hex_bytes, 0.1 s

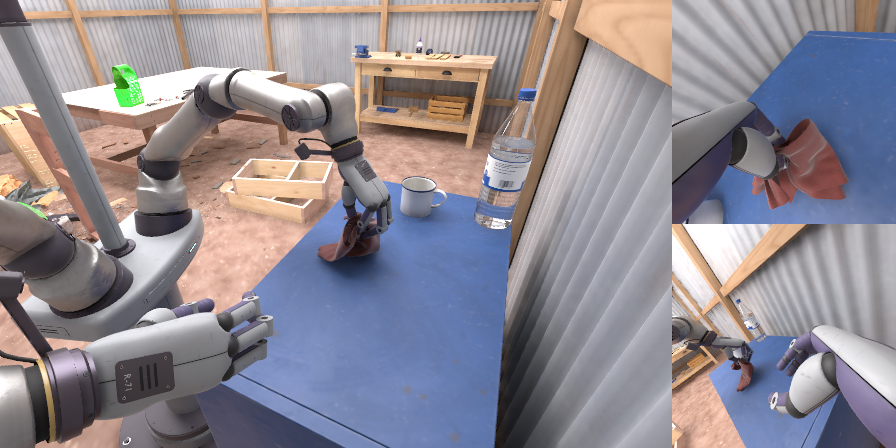R -134 295 279, 6 48 88, 100 -5 -4, 35, tips 16 26 137, 25 77 137, 6 77 137, -14 78 134. L 36 390 578, -13 98 11, -74 -18 65, 0, tips 11 -49 135, 23 -58 139, 6 -71 138, -14 -74 134. Camera 463, -1 54 84, 100 2 0

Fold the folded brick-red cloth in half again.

800800800800800800AAE800800800800800800800800800800800800800800800800800800FFF800800800800800800800800800800800800
